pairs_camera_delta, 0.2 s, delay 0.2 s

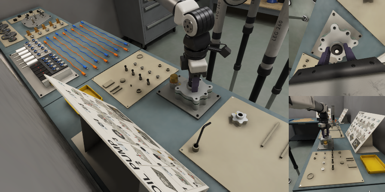R 172 -43 658, 13 69 71, 2 71 -70, 43. Base. Camera 527, -13 -69 -71

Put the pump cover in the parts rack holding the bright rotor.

position x=-2 y=-9 z=-9 rotation rx=+0.0 ry=+0.0 rz=-0.1 grip=-10
